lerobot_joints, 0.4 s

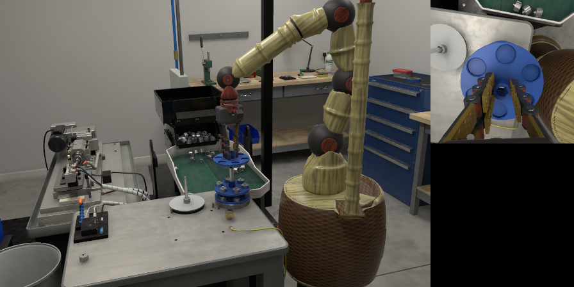R joints -2 -18 21 122 0 56 62, 376 14 201, -1 0 -100, -86 -51 1, 24. Torso joints 161. Base. Camera 275 1406 690, 11 -95 -31, -99 -10 -4
{"j1.pos": -2.2, "j2.pos": -18.4, "j3.pos": 20.7, "j4.pos": 121.7, "j5.pos": -0.1, "j6.pos": 56.3, "j7.pos": 61.7, "grip.pos": 18, "t1.pos": 160.9, "forward.pos": 0.0, "left.pos": 0.0, "turn_left.pos": 0.0}

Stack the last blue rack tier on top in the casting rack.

{"j1.pos": -2.2, "j2.pos": -18.4, "j3.pos": 21.0, "j4.pos": 121.9, "j5.pos": 0.0, "j6.pos": 55.6, "j7.pos": 61.7, "grip.pos": 0, "t1.pos": 160.9, "forward.pos": 0.2, "left.pos": 0.2, "turn_left.pos": 0.0}
